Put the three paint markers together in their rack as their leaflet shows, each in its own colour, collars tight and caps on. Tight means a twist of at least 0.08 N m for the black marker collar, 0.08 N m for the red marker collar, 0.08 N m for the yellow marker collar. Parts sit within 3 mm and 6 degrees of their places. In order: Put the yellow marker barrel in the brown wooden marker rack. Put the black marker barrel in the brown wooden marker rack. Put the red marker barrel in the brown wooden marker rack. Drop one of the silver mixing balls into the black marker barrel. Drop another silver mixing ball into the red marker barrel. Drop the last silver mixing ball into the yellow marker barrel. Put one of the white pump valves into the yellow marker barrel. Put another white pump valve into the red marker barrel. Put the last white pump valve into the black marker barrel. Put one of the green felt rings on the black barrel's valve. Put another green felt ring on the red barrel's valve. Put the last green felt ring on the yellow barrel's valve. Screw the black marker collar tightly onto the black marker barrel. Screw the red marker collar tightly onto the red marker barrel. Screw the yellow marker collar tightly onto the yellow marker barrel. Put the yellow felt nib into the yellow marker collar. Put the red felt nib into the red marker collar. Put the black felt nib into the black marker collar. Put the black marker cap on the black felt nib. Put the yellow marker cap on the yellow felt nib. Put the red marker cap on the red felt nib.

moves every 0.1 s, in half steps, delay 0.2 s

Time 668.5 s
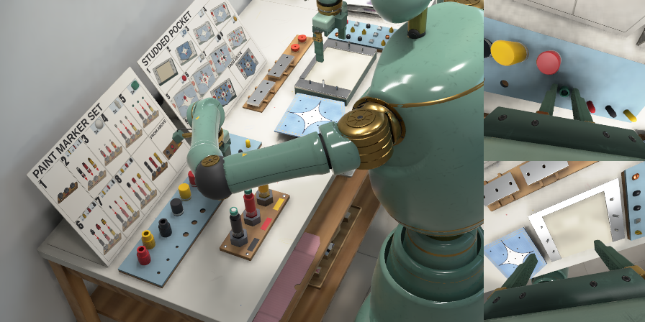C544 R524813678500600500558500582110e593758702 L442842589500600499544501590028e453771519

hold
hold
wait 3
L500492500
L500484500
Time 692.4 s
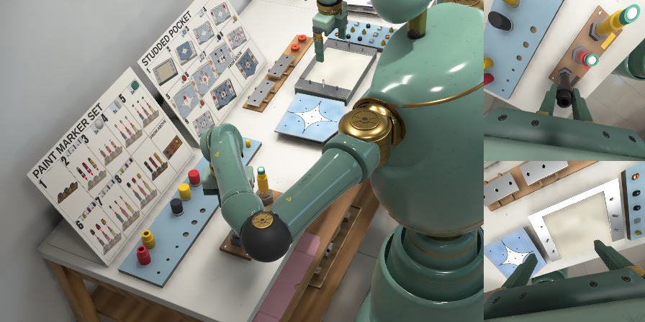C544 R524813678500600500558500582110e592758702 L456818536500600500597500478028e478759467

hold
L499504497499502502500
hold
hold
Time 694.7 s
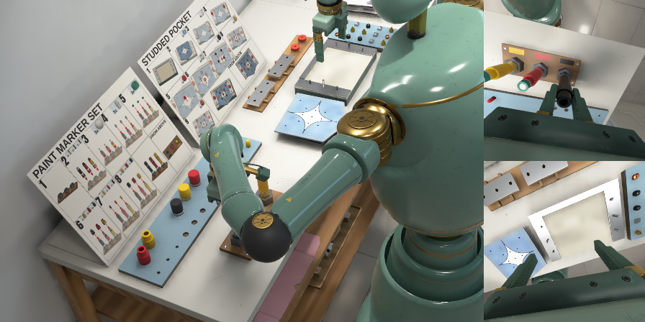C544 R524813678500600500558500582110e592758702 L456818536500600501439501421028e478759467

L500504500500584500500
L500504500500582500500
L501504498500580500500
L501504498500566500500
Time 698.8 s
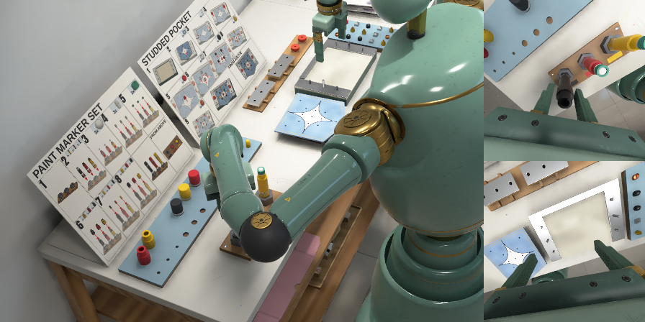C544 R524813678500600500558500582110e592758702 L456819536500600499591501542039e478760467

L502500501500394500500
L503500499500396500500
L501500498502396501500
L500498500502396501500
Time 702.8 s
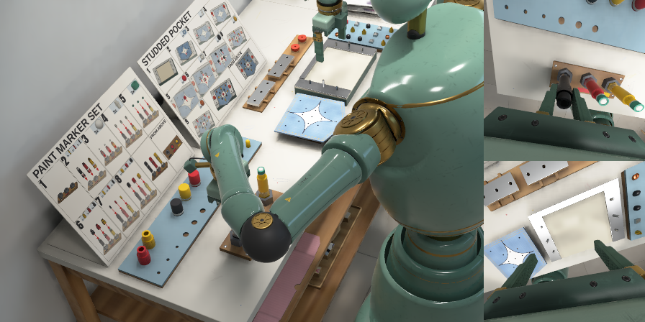C544 R524813678500600500558500582110e592758702 L456819536500600499562500578028e478760467

L501500498499586502500
L499500497500588500500
L499500497500586500500
L500500500499586502500
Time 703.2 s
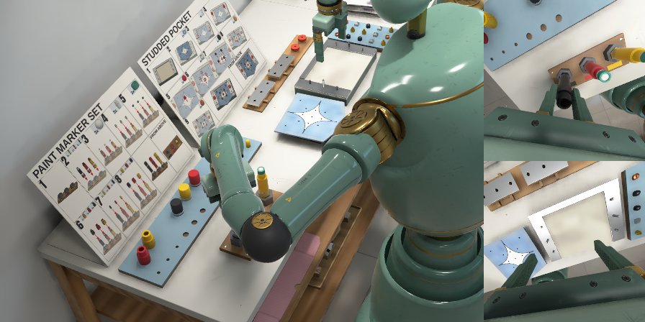C544 R524813678500600500558500582110e592758702 L456819536500600500597500523028e478759467

L500500500499586502500
L500500500500586500500
L501500498500586500500
L501500498499588502500
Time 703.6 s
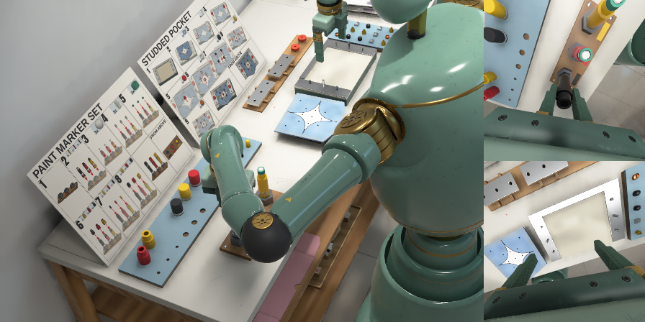C544 R524813678500600500558500582110e592758702 L456819536499600500591500458028e478759467

L501500498499586502500
L500500500500586500500
L500500500500586500500
L501500498500586500500
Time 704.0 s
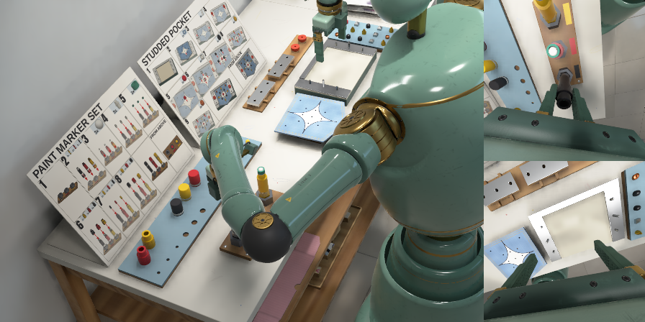C544 R524813678500600500558500582110e592758702 L456819536499600500545501411028e478759467

L501500498500586500500
L501500498498586499500
L501500498497586501500
L501500498499586502500
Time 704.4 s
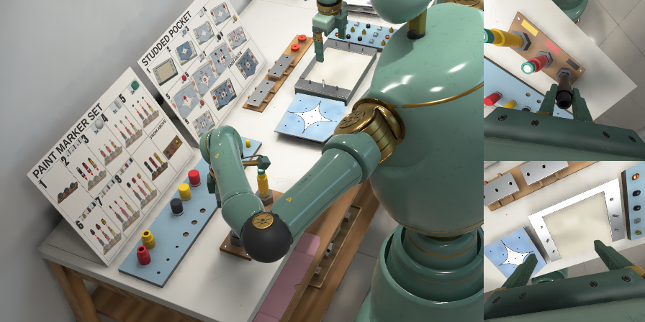C544 R524813678500600500558500582110e592758702 L456819536500600501481501402028e478759467

L501500498500586500500
L501500498500588500500
L500500500500586500500
L500500500500586500500
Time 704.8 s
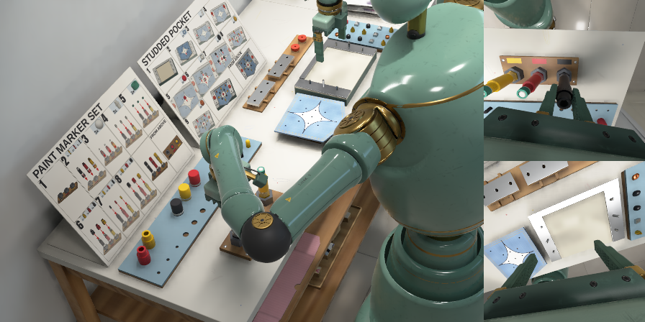C544 R524813678500600500558500582110e592758702 L456819536500600501424501435028e478759467

L501500498500584500500
L501500498500568500500
L501500498500548500500
L500500500500526500500
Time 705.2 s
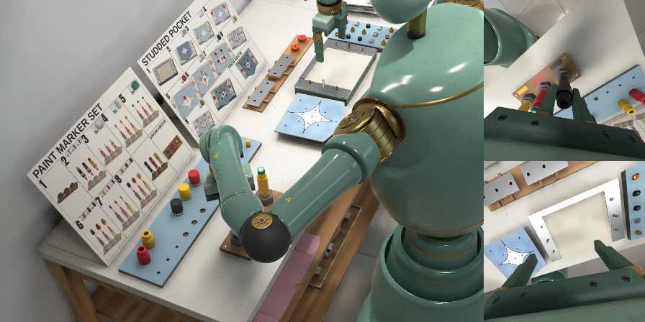C544 R524813678500600500558500582110e592758702 L456819536501600501400501493028e478760467

hold
hold
hold
L501500498500500500505
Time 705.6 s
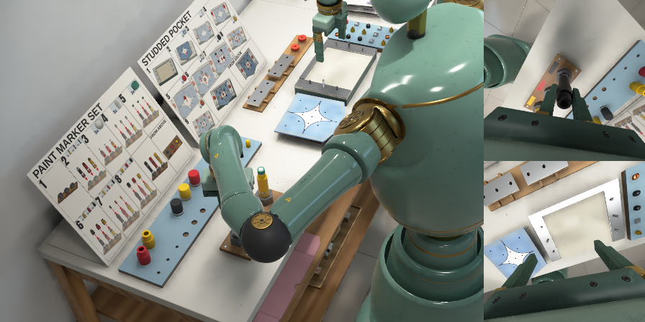C544 R524813678500600500558500582110e592758702 L456819536501600501400501510028e478760467

hold
hold
hold
L500500500500504500500
L500500500500508500500
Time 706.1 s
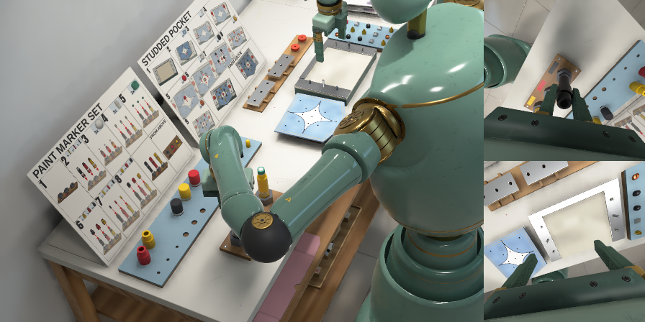C544 R524813678500600500558500582110e592758702 L456819536501600501400501510028e478759467

L500502500497510501500
L501502498499512502500
L501502498500508500500
hold
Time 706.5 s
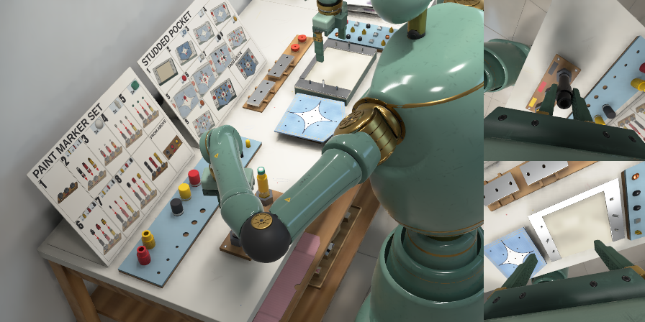C544 R524813678500600500558500582110e592758702 L456819536500600501401500517028e478760467

hold
hold
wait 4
L500500500500500500515
L500500500500500500511
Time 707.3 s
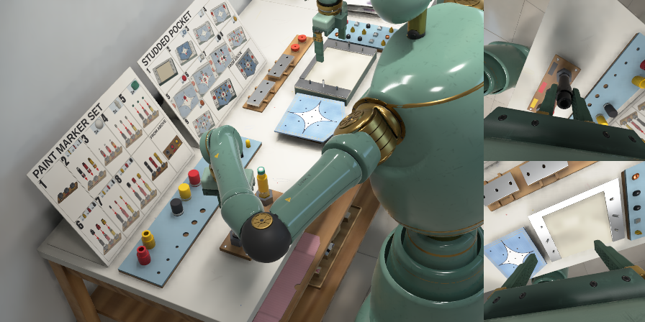C544 R524813678500600500558500582110e592758702 L456819536501600501402500518028e478760467

hold
L501500498
hold
hold
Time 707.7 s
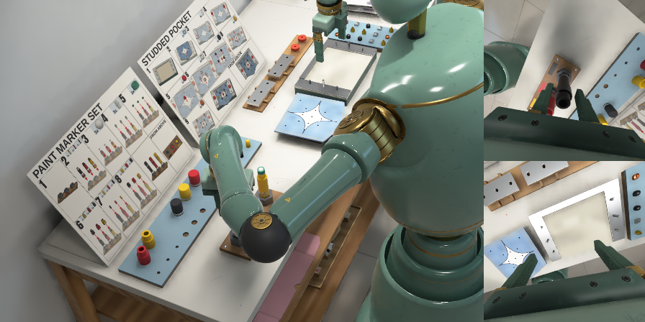C544 R524813678500600500558500582110e592758702 L455819536501600501402501518043e478760467

hold
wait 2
L502500501500476500500
L502500501500450500500
L500498500500426500500
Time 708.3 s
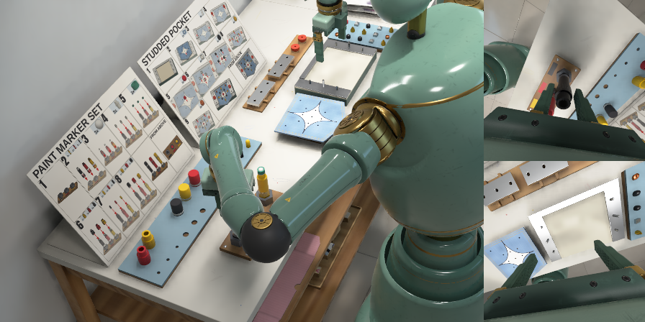C544 R524813678500600500558500582110e592758702 L456819536501600501401501511039e478760467

L501498498500404500500
L501500498500394500500
L500500500500394500500
L500498500500394500500
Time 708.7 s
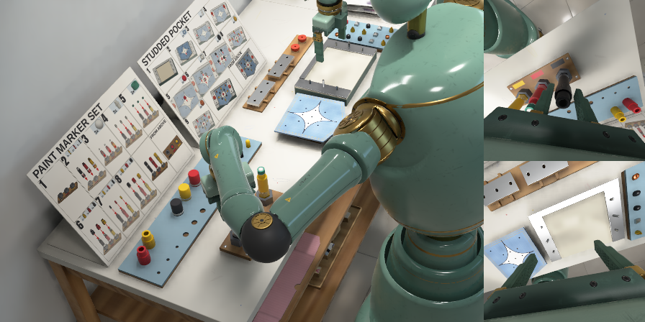C544 R524813678500600500558500582110e592758702 L456819536500600501416501446039e478760467

L502498501500394500500
L502500501500394500500
L500500500500392500500
L500500500500394500500
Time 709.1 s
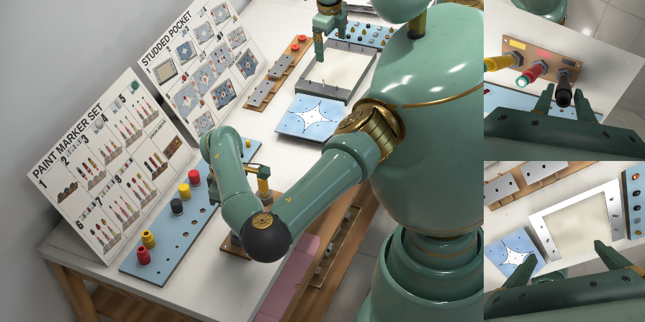C544 R524813678500600500558500582110e592758702 L456819536500600501482501402039e478759467

L501498498500394500500
L503498499500394500500
L502500501498392499500
L500500500498392499500
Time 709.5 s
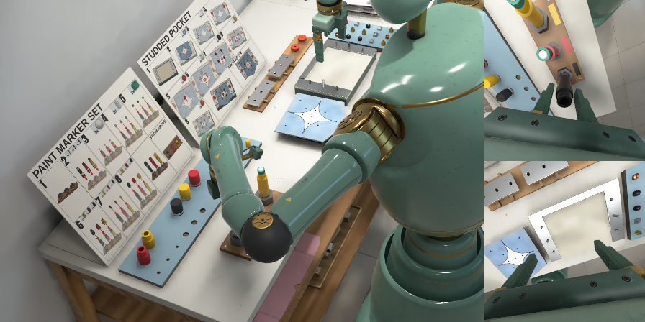C544 R524813678500600500558500582110e592758702 L456819536499600500560501420039e479759467

L501500498500394500500
L501498498500394500500
L500498500500394500500
L500500500500394500500
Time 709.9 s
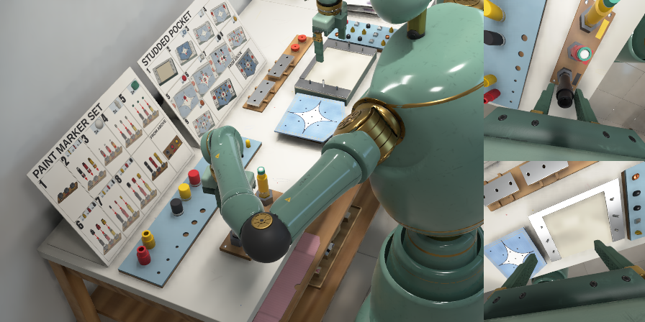C544 R524813678500600500558500582110e592758702 L456819536500600499599500489039e478760467

L500500500500394500500
L501498498500394500500
L503498499500392500500
L502500501500392500500
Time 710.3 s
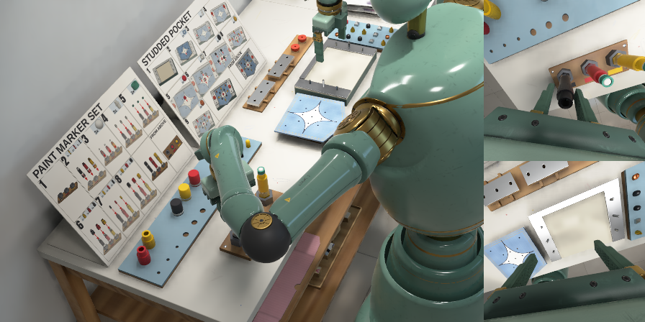C544 R524813678500600500558500582110e592758702 L456819536500600499576500565039e478760467

L500500500500394500500
L501498498500394500500
L501498498500394500500
L500500500500392500500
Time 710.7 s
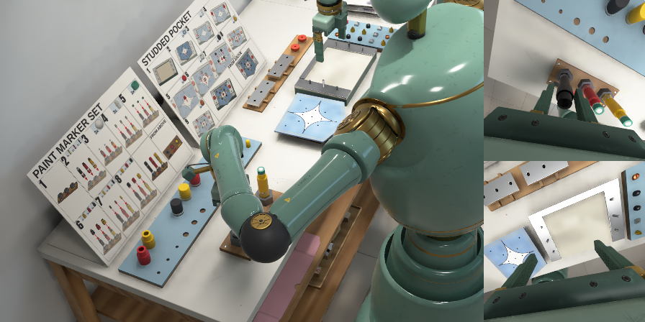C544 R524813678500600500558500582110e592758702 L455819536501600499504501600039e478760467

L500500500500396500500
L502500501500416500500
L503498499500440500500
L501498498500468500500
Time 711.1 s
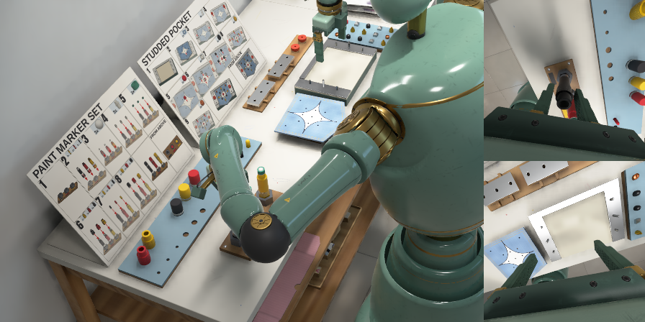C544 R524813678500600500558500582110e592758702 L455819536501600500435501576039e478760467

hold
hold
L500500500502500501495
hold
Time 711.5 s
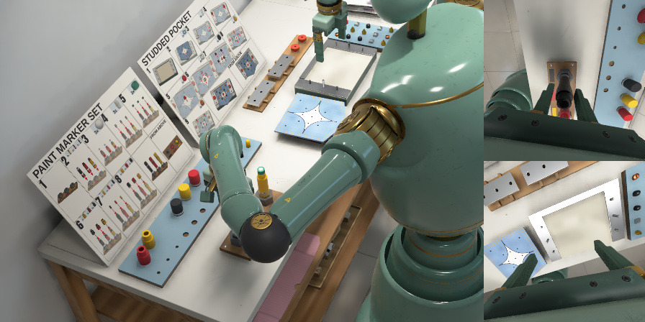C544 R524813678500600500558500582110e592758702 L455819536501600500425501566039e478760467

L502498501500500500495
L502498501
L500500500499502502495
hold
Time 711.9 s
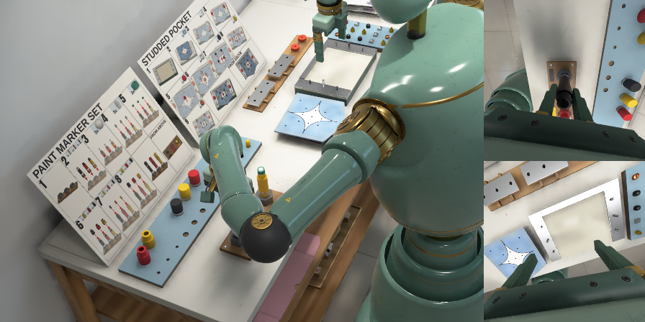C544 R524813678500600500558500582110e592758702 L456819536501600500425501566029e478760467

L501500498500500500495
hold
hold
hold
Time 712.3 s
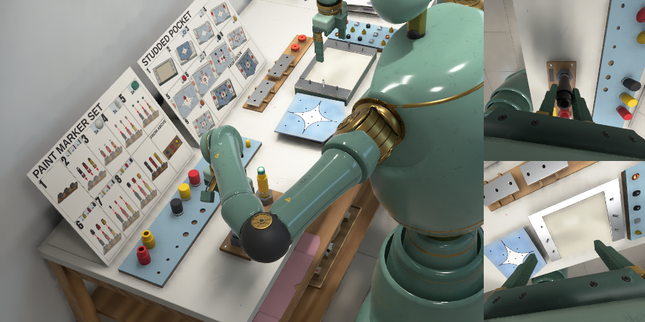C544 R524813678500600500558500582110e592758702 L456819536501600500425500566028e478760467

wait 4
L500500500500520500500
L500500500500542500500
L501500498500564500500
L501500498500582500500
L501500498500590500500
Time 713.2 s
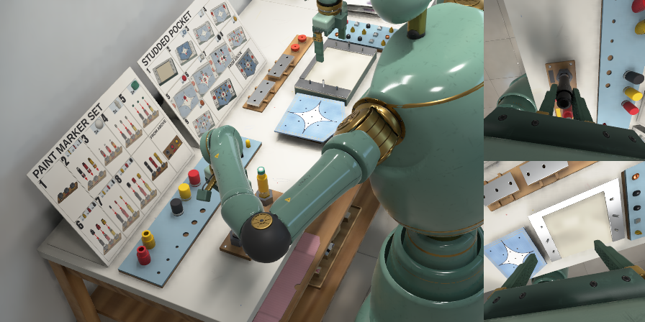C544 R524813678500600500558500582110e592758702 L455819536501600500441500581028e478760467

L500500500498590499500
L501500498497590501500
L501500498499590502500
L501500498500592500500
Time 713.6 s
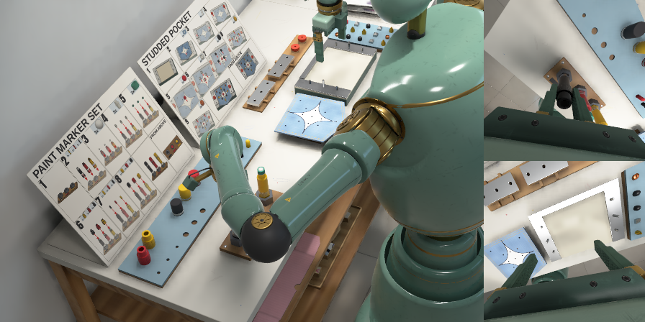C544 R524813678500600500558500582110e593758702 L455819536501600500505500600028e478760467

L501500498498590499500
L501500498497590501500
L499500497499590502500
L499500497500592500500
